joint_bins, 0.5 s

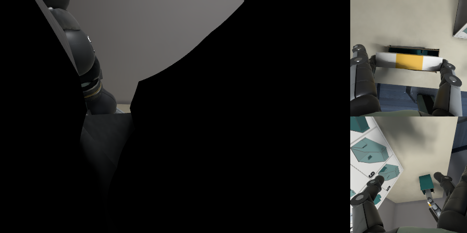R joints 104 23 -98 107 -64 9 8, 502 31 180, 8 33 -94, -98 21 -1, 102, tips 0 -60 145, 23 103 129, 0 59 146, -23 102 129. L joints 127 75 -127 138 -72 -18 -116, 454 344 150, 42 4 -91, 9 -100 0, 123, tips 0 73 146, 23 -87 141, 0 -68 147, -23 -78 145. Torso joints 704. Base. Camera 101 178 409, 86 -4 -52, -1 -100 6

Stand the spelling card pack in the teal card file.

128 128 128 128 128 128 128 206 128 128 128 128 128 128 128 128 128 128 128 128 121 128 126 126 134 121 125 218 128 128 128 128 128 128 128 128 128 128 128 128 128 128 128 128
